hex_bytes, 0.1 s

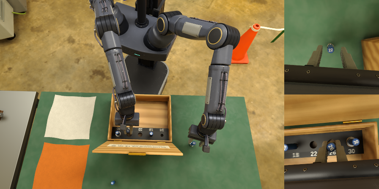R -77 912 166, -1 90 -44, -100 0 3, 17. L 251 902 108, -8 96 -26, -96 0 29, 42. Base. Camera 1002, -1 93 37, 100 1 0

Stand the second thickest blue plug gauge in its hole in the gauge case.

80B802816800800800FFF8008008008008008009D3800800800
